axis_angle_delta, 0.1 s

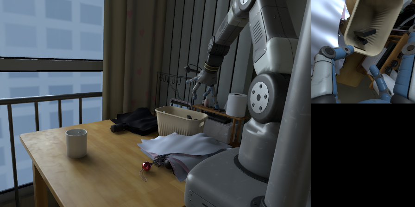R 430 -273 254, 38 -19 -91, -12 -98 16, 44, tips 0 -31 123, 95 0 110, 0 26 123, -95 0 110. Camera -141 492 427, 73 -65 -23, -65 -76 7

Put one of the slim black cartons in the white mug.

position: 0.0 -1.7 -2.2; rotation: -0.04 0.53 0.85 3.5; gripper: 2.7; thumb: 0.0 0.9 -0.3; index: 0.0 0.0 -0.1; middle: 0.0 -1.7 -0.6; ring: 0.0 0.0 -0.1
